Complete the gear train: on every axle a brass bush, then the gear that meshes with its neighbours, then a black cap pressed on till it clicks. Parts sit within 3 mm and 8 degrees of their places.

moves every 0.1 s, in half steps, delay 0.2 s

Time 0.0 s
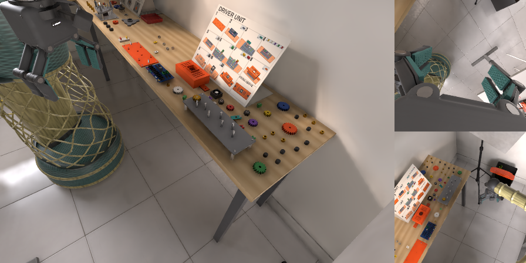C549 R438565341501600500463500407112e326473315

hold
R500500503
R499500506500502500500
R499502513501504502500
R501506522503506500500e509490513
R499508530504508502500e513484518
R497508537505510504500e515480521
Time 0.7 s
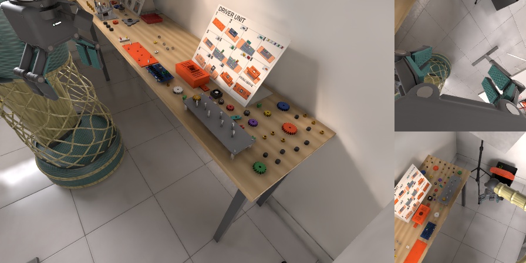C549 R438565342500600500462501408112e326472316

R497510544505514504500e519478526
R496514550505516504500e521476532
R493518555505518506500e524472537
R492520560506522508500e527470540
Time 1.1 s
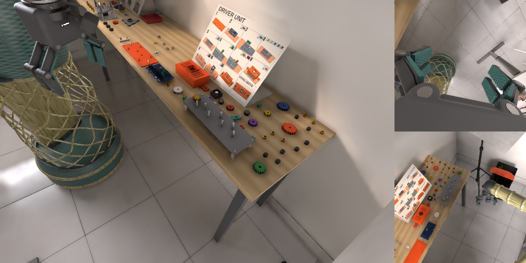C549 R438568350498600504455503411112e329468320

R491522563507526507500e528468546
R489524563507528507500e526466550
R485526565506532508500e529466553
R484526566504534509500e531466559
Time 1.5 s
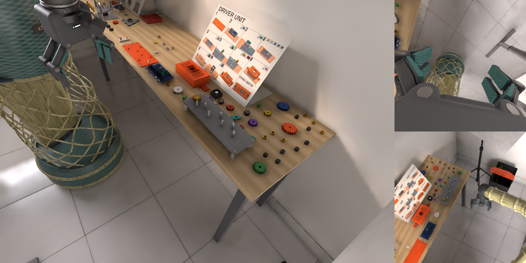C549 R436572363494599509440504420112e335461330

R482528565504538512500e531468564
R480530561503540510500e531468567
R478532558503544510500e530468572
R480532554500546510500e531470574
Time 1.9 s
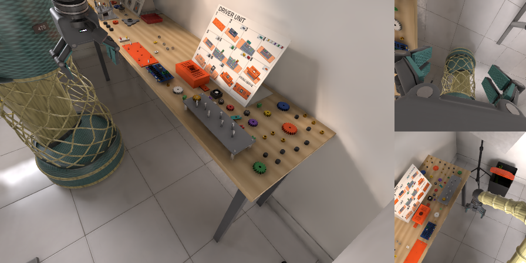C549 R432578376490599514421501438112e342454343

R479534550500548510500e531474577
R480534544497548510500e529476578
R480534537496550508500e527478579
R479532530496550508500e526482580
